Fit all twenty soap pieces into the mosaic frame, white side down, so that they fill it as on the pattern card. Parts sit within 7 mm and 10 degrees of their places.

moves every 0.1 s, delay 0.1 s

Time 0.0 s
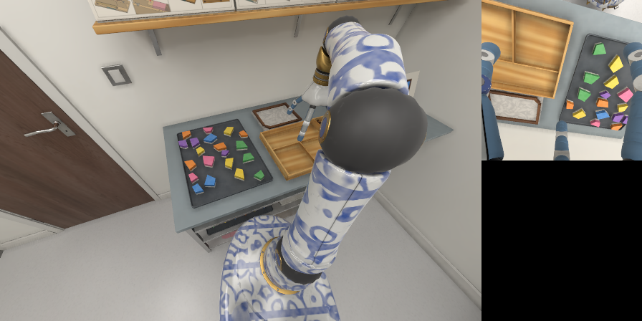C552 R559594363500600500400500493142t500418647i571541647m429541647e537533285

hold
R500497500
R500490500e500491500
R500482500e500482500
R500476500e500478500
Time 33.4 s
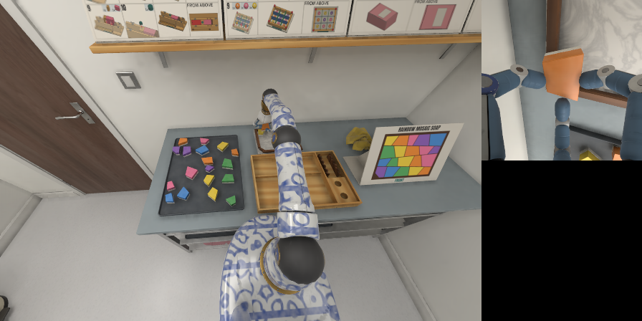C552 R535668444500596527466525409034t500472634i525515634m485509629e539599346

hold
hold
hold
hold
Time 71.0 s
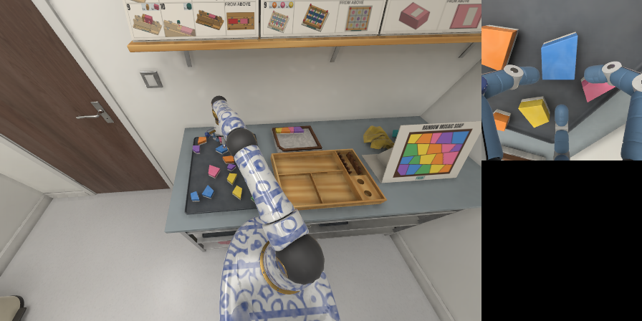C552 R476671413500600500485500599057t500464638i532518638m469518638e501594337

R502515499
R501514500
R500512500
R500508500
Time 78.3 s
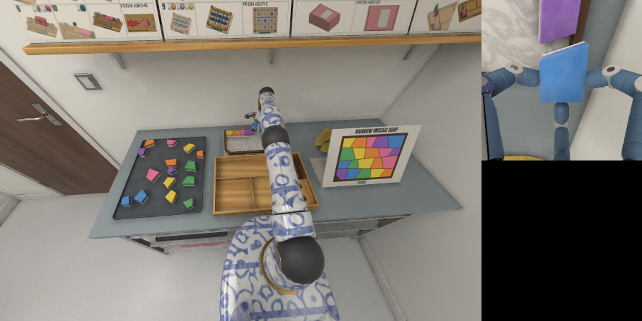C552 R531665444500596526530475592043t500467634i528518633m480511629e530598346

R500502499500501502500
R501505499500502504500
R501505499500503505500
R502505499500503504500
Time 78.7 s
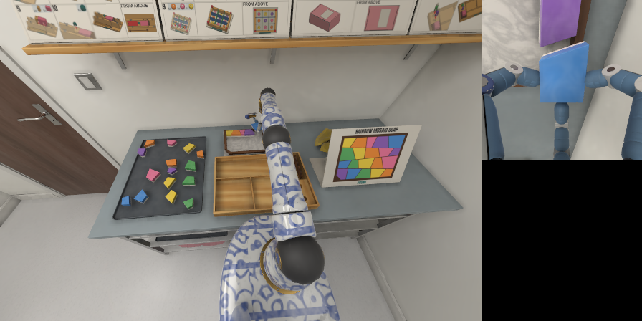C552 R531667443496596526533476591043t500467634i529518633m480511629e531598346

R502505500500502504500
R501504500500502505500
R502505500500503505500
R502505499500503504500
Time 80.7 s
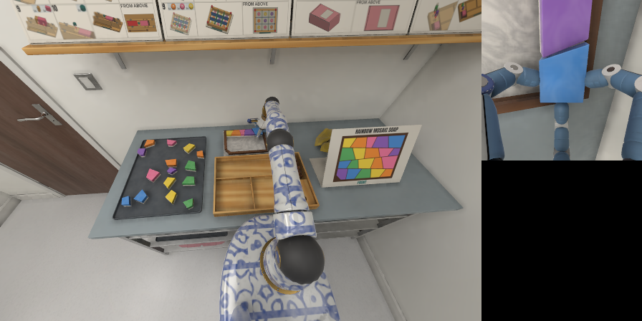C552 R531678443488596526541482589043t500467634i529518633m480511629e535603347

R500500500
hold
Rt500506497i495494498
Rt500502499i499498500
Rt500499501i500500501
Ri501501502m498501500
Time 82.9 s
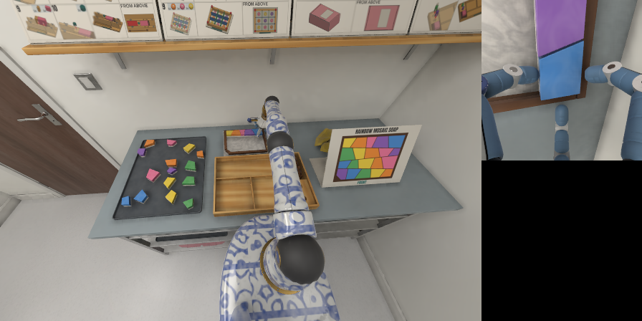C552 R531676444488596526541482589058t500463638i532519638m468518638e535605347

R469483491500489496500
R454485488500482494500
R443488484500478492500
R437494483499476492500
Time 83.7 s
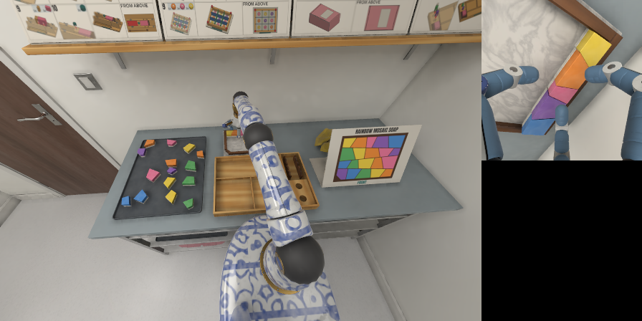C552 R492668433492598520487479597058t500463638i532519638m468518638e513592341

R476504493499490497500
R488502497
hold
hold
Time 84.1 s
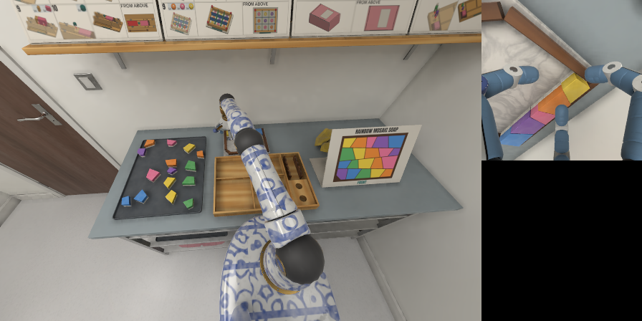C552 R481670429494598518470481594058t500463638i532518638m468518638e507597340

hold
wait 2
R501500500
hold
hold
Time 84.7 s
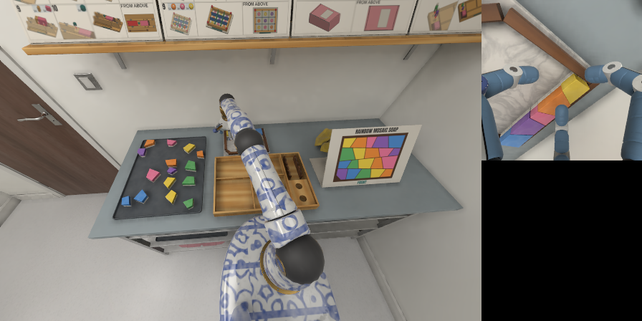C552 R481670429494598518471481594058t500463638i532518638m468518638e507597340

hold
B500502500
B500506500
B500513500
B500520500
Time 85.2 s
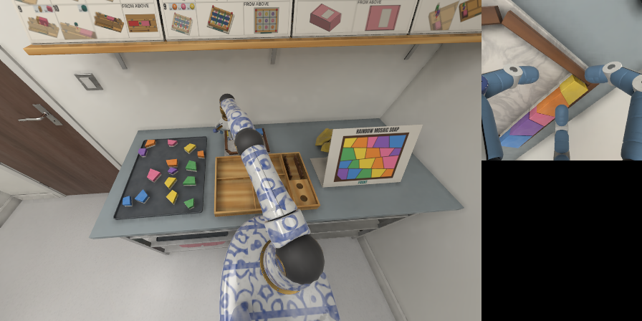C552 R481670429494598518471481594058t500463638i532518638m468518638e508597340

B500526500
B499532500
B499537500
B500541500
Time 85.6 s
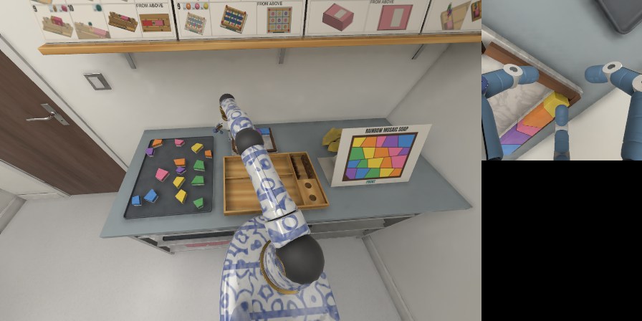C552 R481670429494598518471481594058t500463638i532518638m468518638e509597341

B500546501
B499549501
B499552500
B500553500
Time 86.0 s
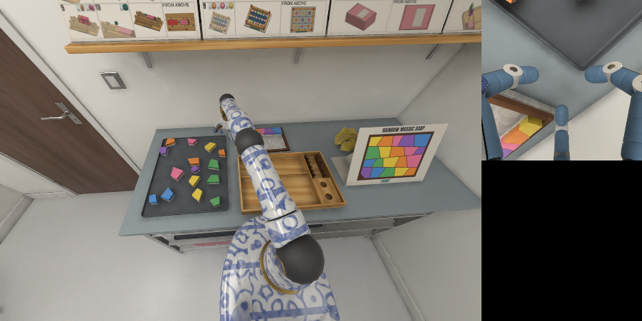C552 R481670429494598518471481594058t500463638i532518638m468518638e510597341

B500554500
B499553500
B499552500
B499550501
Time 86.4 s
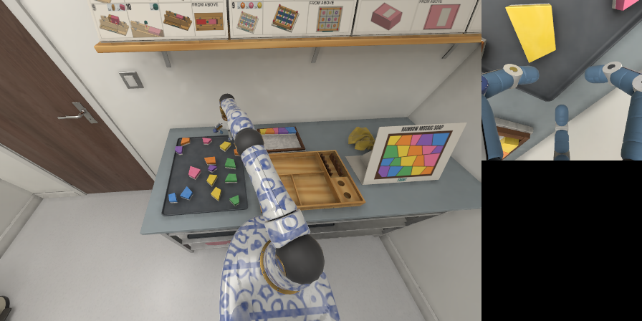C552 R481670429494598518471481594058t500463638i532518638m468518638e510597341

B500547501
B500543500
B500539500
B499534500
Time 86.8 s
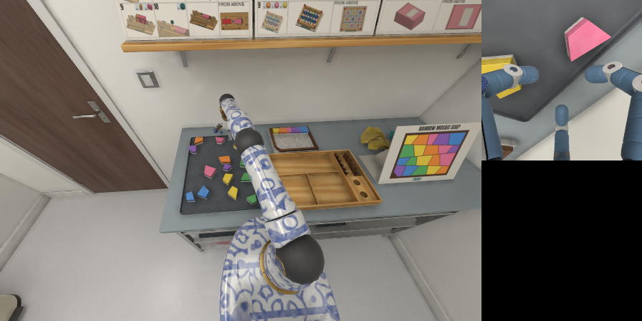C552 R481670429494598518471481594058t500463638i532518638m468518638e510597340

B499529500
B500523500
B500516500
B500509500
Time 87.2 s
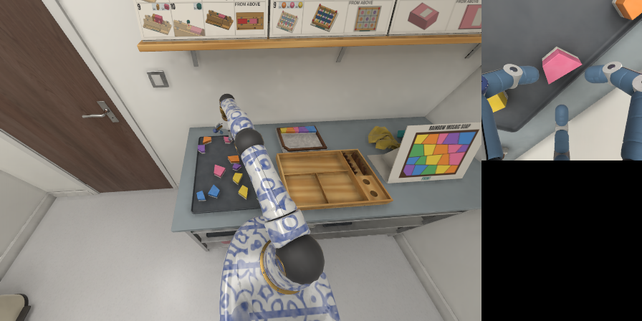C552 R481670429494598518471481594058t500463638i532518638m468518638e509597340

hold
hold
hold
hold
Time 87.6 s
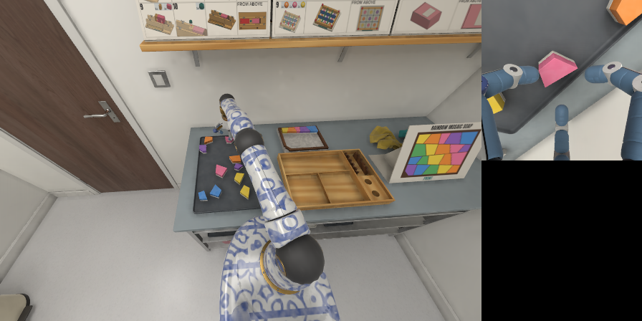C552 R481670429494598518471481594058t500463638i532518638m468518638e507597340

R500507501t500501499i498499498m501499498
R501515503499500500500t500504497i499499500m501500500
R501517502t500504499i496497499m504498499
R500516501t500501499i498499497m502499497
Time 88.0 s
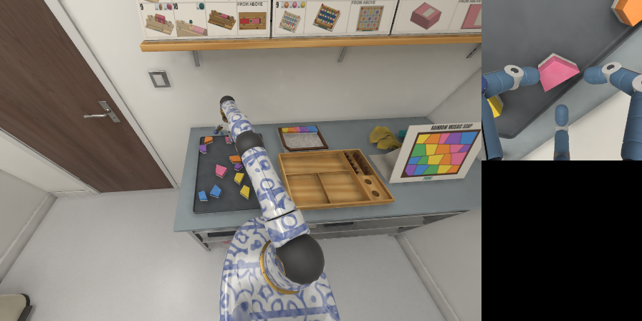C552 R481674430494598517471482594054t500466636i531518637m469518637e508601341

R500515499t500501500i499500499m501499499
R501515500t500501500i497498499m503498499
R501515499t500500498i501501500m499500500
R500513499t500501500i497498498m502498498
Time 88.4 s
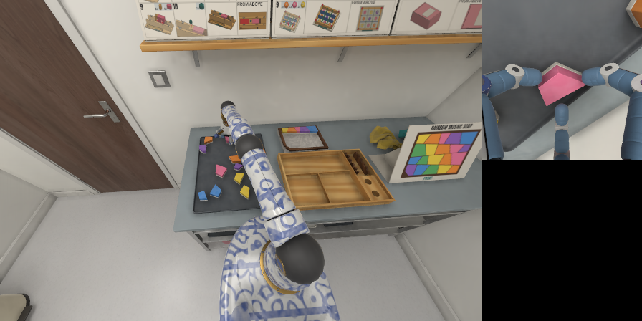C552 R481680430494598517471482594049t500467636i528516636m472516636e508605342

R499507500t500499499i501501498m499501498
Rt500501499i499500499m501500499
Rt500500499i501501500m499501500
hold
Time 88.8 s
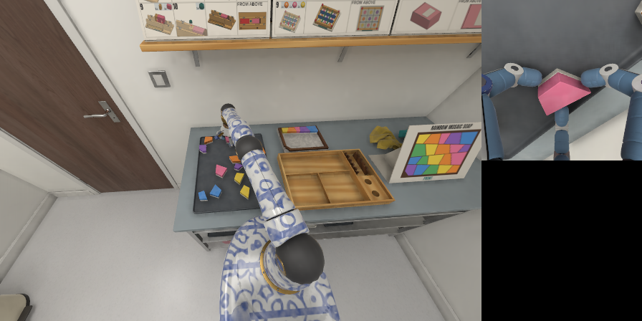C552 R481683430494598517471482594049t500467634i528516634m472516634e508606342

hold
Ri501500500
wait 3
Rt500505498i496498498m504498498
hold
Ri496498499
Ri496498500m503498500
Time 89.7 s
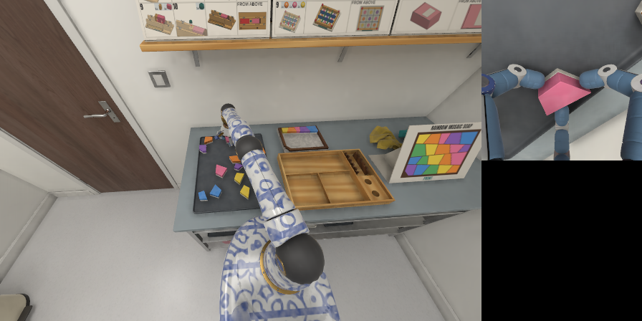C552 R481683430494598517471482594042t500471633i526515633m475515633e508606342

hold
Rt500502500i498499500
Rt500504499i498499498m502499498
Rt500506498i495497497m505497497
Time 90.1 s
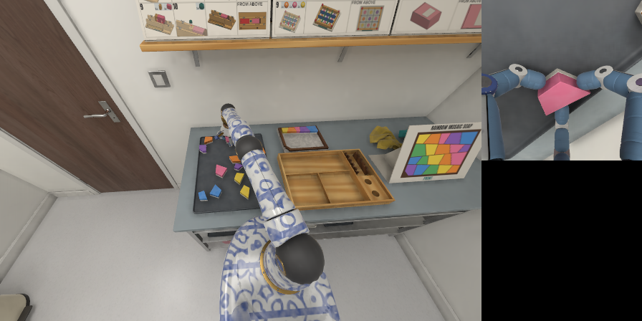C552 R481683430494598517471482594039t500472633i523513633m476514633e508606342

hold
Rt500505498
R501500496i497499499
R503500488
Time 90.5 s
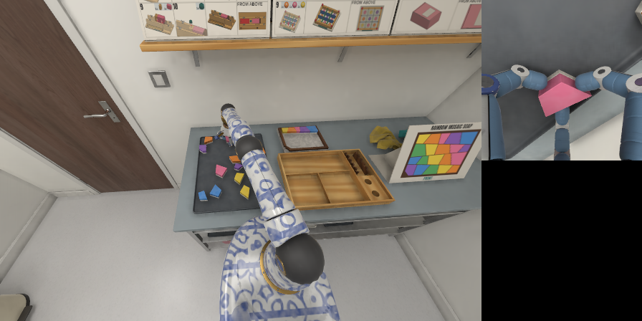C552 R481683430494598517471482594036t500474633i522512632m477514632e508606342

R506499480i498499499m503496498
R508499476t500503499m502496499
R508499477i499500500m502497499
R507499479m501497499
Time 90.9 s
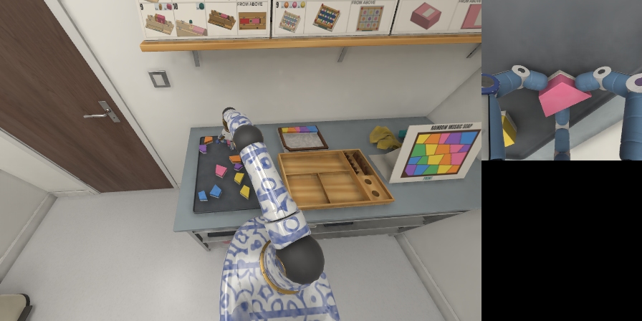C552 R484683421494598518471481594036t500474633i522512632m477514632e506591338

R505500485t500502498i500501500
R502500493
Rm502498499
hold
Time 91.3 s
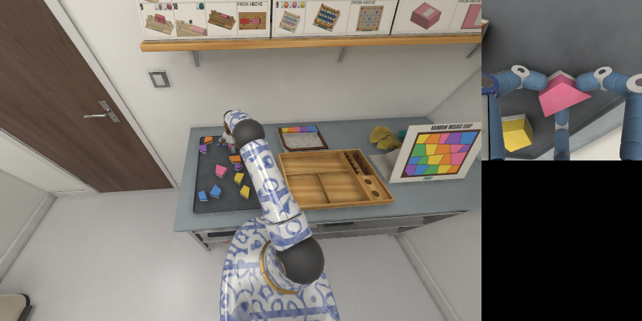C552 R485683416494598518471481594037t500474632i522513632m476514632e506583335

Rt500503499i499500500m503497499
Rt500501500m502498500
Rt500499500i500499500m500499500
Ri501500500m499500500
Rt500498500i502501500m498501500
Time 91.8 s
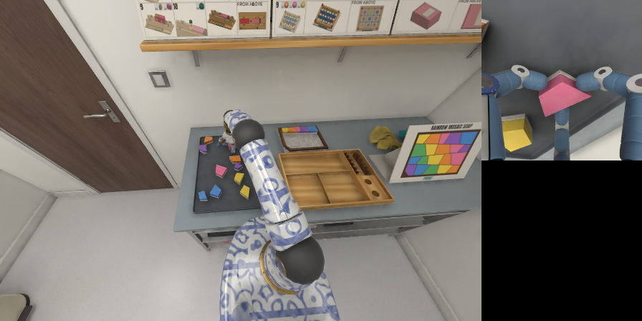C552 R485683416494598517471482594037t500474632i522513632m476514633e506583335

Rt500498500i503502500m498501500
Rt500497500i503502500m497502501
Rt500496500i503502500
Ri503502501m499501500
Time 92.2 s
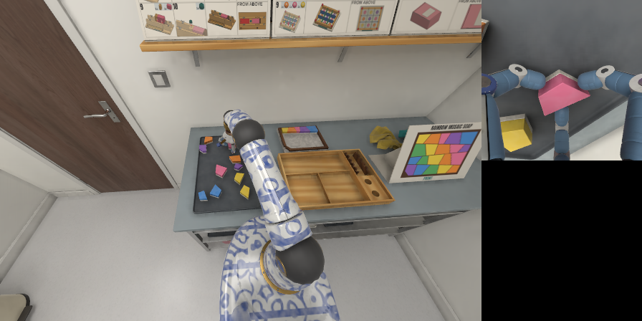C552 R485683416494598517471482594042t500471632i525514632m474515633e506583335

hold
hold
R500494500
R500485500m499500500
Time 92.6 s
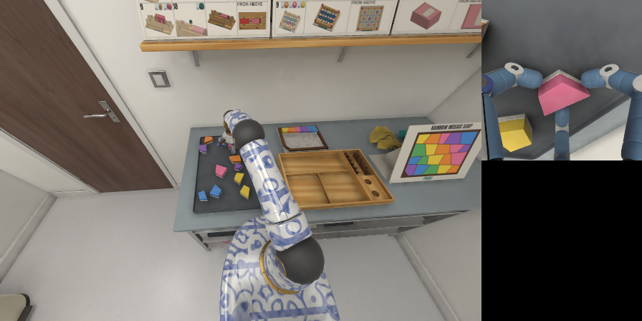C552 R485683416494598517471482594047t500468632i527516633m473516633e506583335

R499479500498500499500
R498479501494500498500
R496485504490500497500
R494492505487501496500
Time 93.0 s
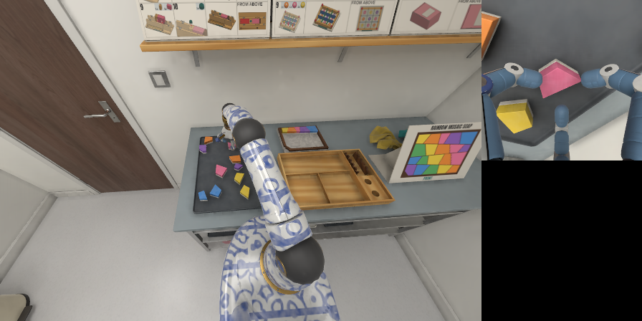C552 R485675417496599512470488595048t500468632i528516633m472516633e506582335

R495497503489501496500
hold
R500500499
R500500499
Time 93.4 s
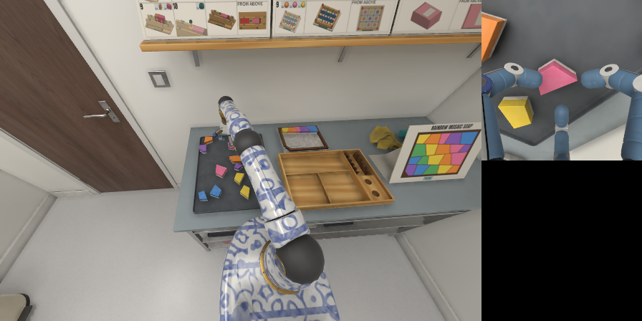C552 R483673417500600500471500596048t500468632i528516633m472516633e507598340

hold
R499504500t500498501i502501502m499501502
R500511499
R500516500499499500500t500499502
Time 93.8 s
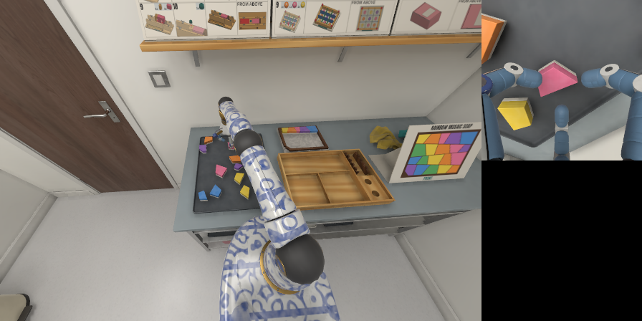C552 R483675417500600500471500596050t500467633i528517634m471517634e507598340

R500517500
R500512501500500500500t500500501
R500505500
hold
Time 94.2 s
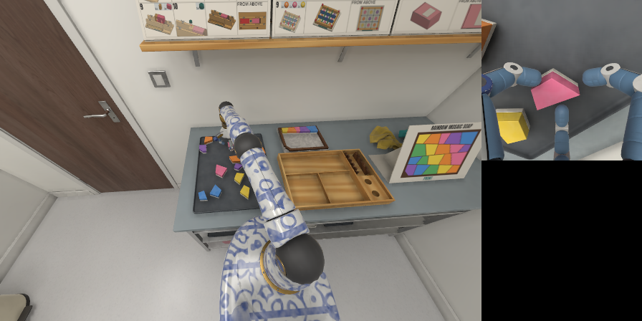C552 R483681417500600499470501596051t500467635i529517635m471517635e507603341

R500500500
hold
Rt500506498i495497498m505497498
Rt500511498i491494498m510494498
Rt500511498i490494498
Ri495497499
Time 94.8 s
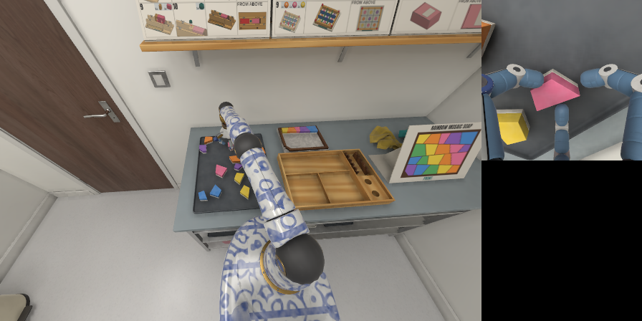C552 R483681417500600499471501596042t500472633i525515634m475515634e507602341

Rt500494501i499499499m502497498
Rt500496499i497498497m506494495
Rt500500498i493496496m509493494
Rt500505497i493496496
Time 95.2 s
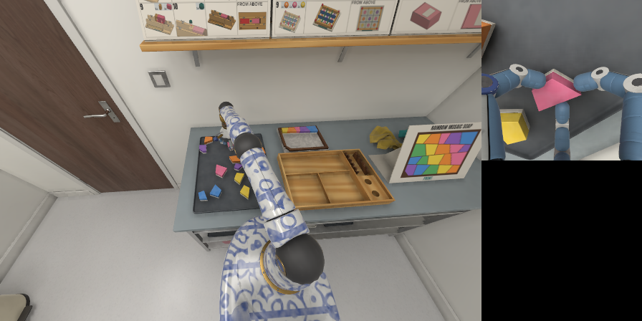C552 R483681417500600499471501596036t500470634i520511632m479513632e507602341

Rt500507497i494497497m506495497
Rt500507495i496498498
Rm505493497
Rt500506496
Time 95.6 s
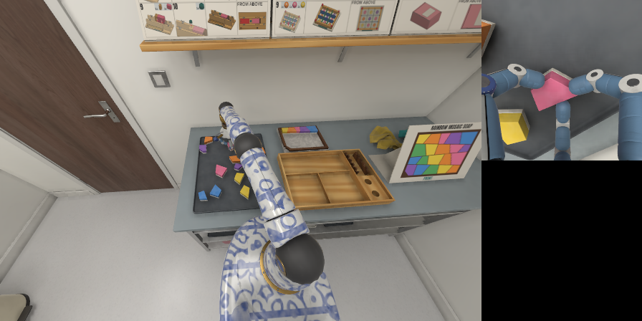C552 R483681417500600499471501596031t500471633i515508630m480513632e507602341

Ri498498499m506491496
R500497500
R500492500
R500484500
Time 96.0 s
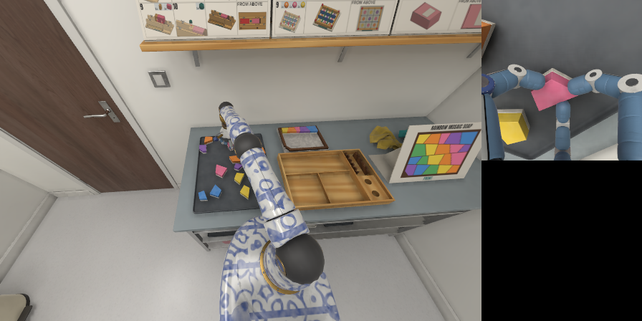C552 R483681417500600499470501596030t500471632i515507629m480513633e507602341

R500477499m505490495
R503474501
R508475503500499500500
R518481506501498500500
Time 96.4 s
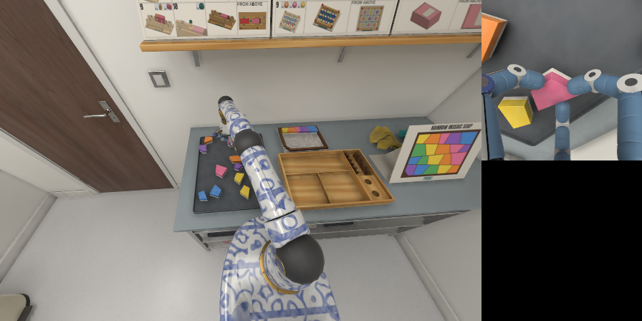C552 R483672417500600500470500596030t500471632i515507629m480513633e507598341

R529488509502497500500
R541494513503495500500
R551496516504494500500i500500499m505489495
R558498518504494500500
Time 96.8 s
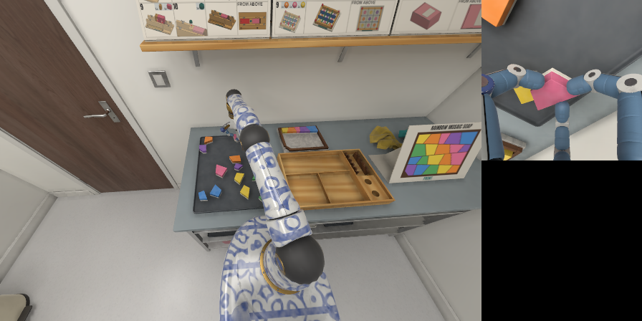C552 R495666422500600502466498594030t500471632i514507629m479513633e513593341

R560500519504494500500
R557503519504494500500t500506497i498500499
R550503517504494500500
R540502513503495499500
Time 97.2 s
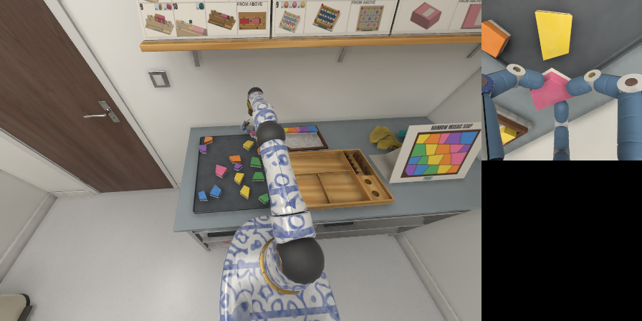C552 R520666430499600508457492590030t500470632i514507628m479512633e526593344

R529502509502497499500
R516501506
R507500502501500500500
hold
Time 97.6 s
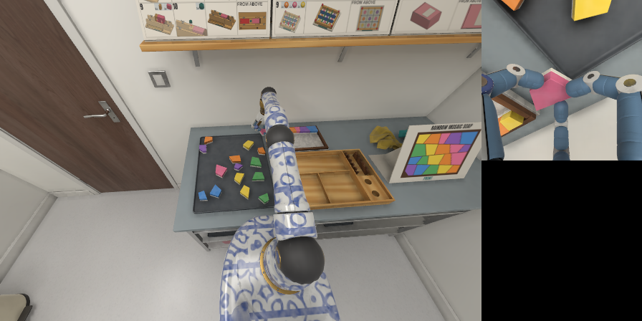C552 R533667434499599511453490588030t500470632i513507628m479511633e533598346

hold
hold
B500498500
B500491500
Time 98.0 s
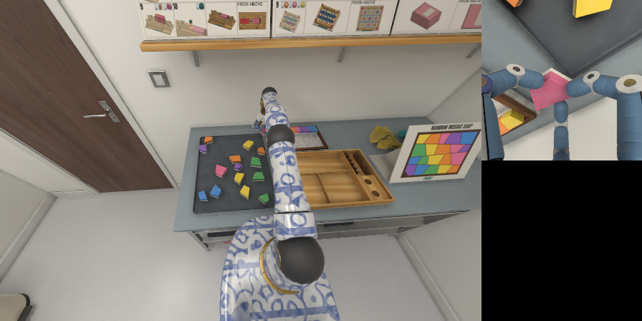C552 R533667434499599511453489588030t500470632i513507628m479511633e534597346

B500482500
B500472500
B500463500
B500455500
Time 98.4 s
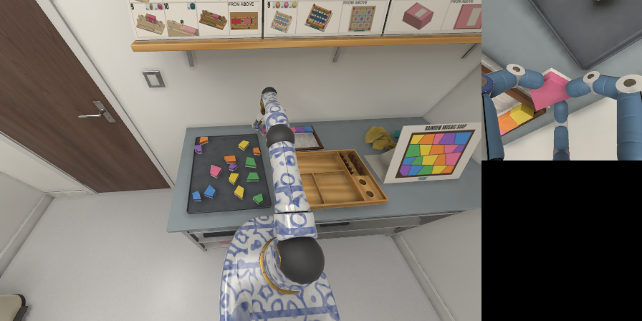C552 R533667434499599511453489588030t500470632i513507628m479511633e532597346

B501449500
B501445500
B500442500
B500441500
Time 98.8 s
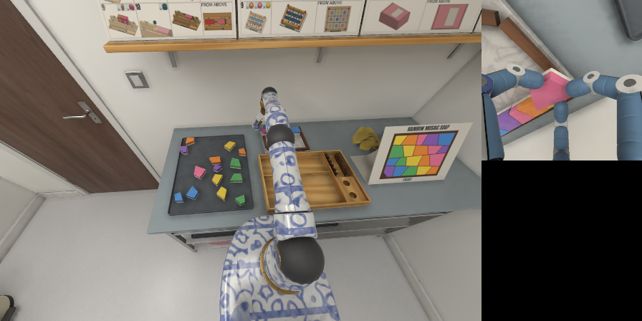C552 R533667434499599511453489588030t500470632i513507628m479511633e530597345

B500441500
B501444500
B501448500
B500454500
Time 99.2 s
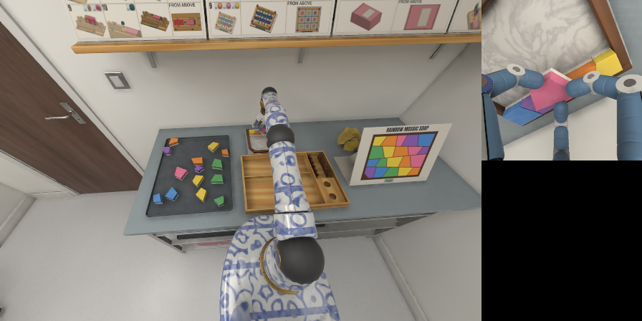C552 R533667434499599511453489588030t500470632i513507628m479511633e530597346

B500461500
B500469500
B500479500
B500489500
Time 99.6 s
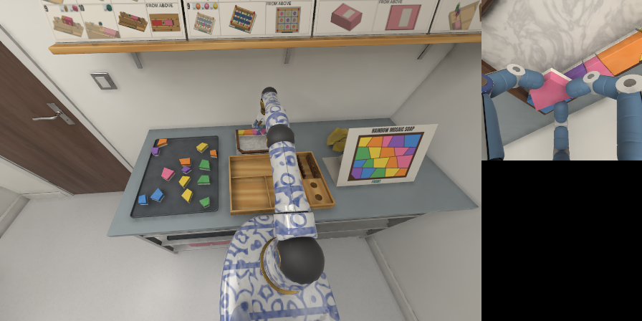C552 R533667434499599511453489588030t500470632i513507628m479511633e532597346

hold
hold
hold
hold
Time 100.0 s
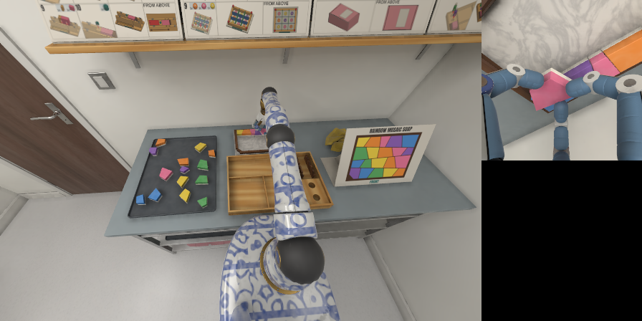C552 R533667434499599511453489588030t500470632i513507628m479511633e534597346

hold
hold
R500501500500498500500
R501503499500496500500
R502505499501495500500
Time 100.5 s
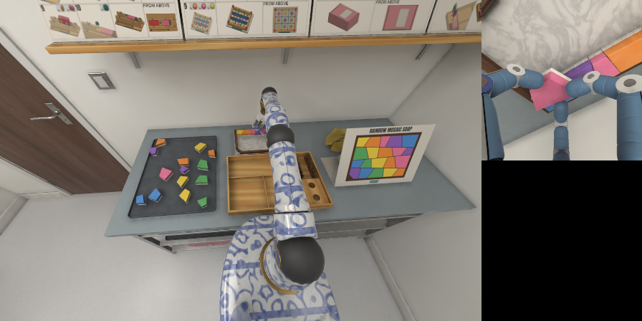C552 R533667434499599511452489587030t500470632i513507628m479511633e534598346

R502505499501494500500
R501505499501494500500
R501506500501495500500
R501505499
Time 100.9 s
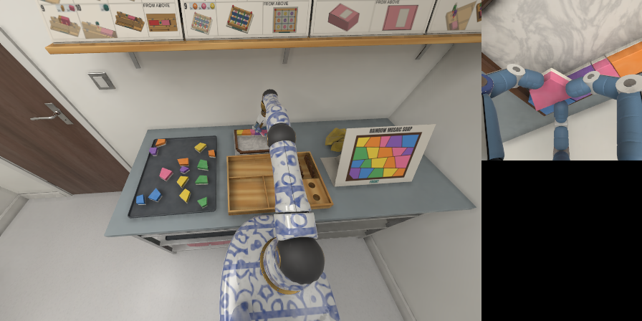C552 R534670434498599512445488583030t500470632i513507628m479511633e534596345

R501504500
R500504501
R500505502
R500504502500501500500
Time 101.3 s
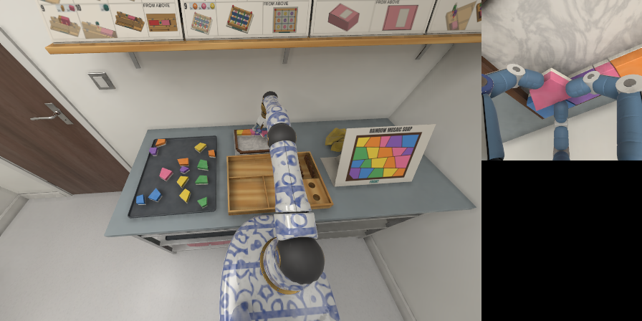C552 R534672434497599513443488581030t500470632i513507628m479511633e534596346

R500504502
R500504502
R500506500
R501506500t500506498m507491494
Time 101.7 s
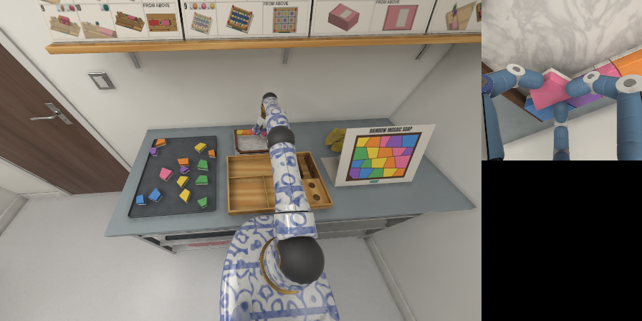C552 R534674435498599513444488582030t500470632i513507628m479511633e535600346

R500505501
R500504501500501500500
R500502500
hold
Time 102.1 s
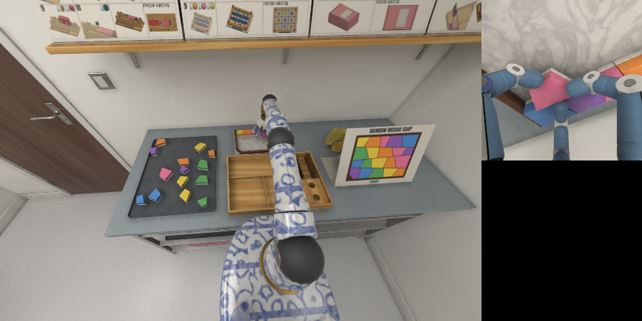C552 R534676435498599513444488582030t500469633i513507628m479511633e535601347

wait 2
Rt500504498m503495497
Rt500501500m500499500
Rt500499501i501500500m499500500
Ri502501500m498501500
